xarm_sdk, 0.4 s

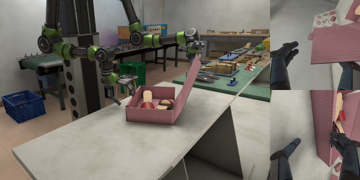R 363 -146 858, 58 23 -78, 72 29 63, 80, tips 0 -48 146, 12 49 147, -12 48 146. L 646 72 1050, 50 -86 -4, -13 -3 -99, 90, tips 0 54 145, 12 -53 147, -12 -53 147. Base. Camera 924 -817 1213, -56 76 -34, 81 58 -4
right.set_servo_cartesian([363.3, -145.6, 857.9, 141.2, 0.1, 111.9])
right.set_gripper_position(538)
right.move_thumb(0.0, -48.2, 145.8)
right.move_index(11.5, 48.9, 146.8)
right.move_middle(-11.5, 48.4, 146.5)
left.set_servo_cartesian([646.4, 72.2, 1050.0, -92.2, -7.1, -149.7])
left.set_gripper_position(607)
left.move_thumb(0.0, 54.2, 145.3)
left.move_index(11.5, -52.7, 146.5)
left.move_middle(-11.5, -53.1, 146.8)
base.move(0.0, 0.0, 0.0)

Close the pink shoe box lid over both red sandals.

right.set_servo_cartesian([363.9, -145.6, 853.4, 141.9, 0.0, 111.7])
right.set_gripper_position(432)
right.move_thumb(0.0, -47.9, 145.8)
right.move_index(11.5, 43.3, 146.8)
right.move_middle(-11.5, 43.0, 146.7)
left.set_servo_cartesian([623.0, 69.4, 1049.1, -91.9, -7.6, -145.8])
left.set_gripper_position(606)
left.move_thumb(0.0, 54.3, 145.2)
left.move_index(11.5, -53.0, 146.5)
left.move_middle(-11.5, -53.4, 146.7)
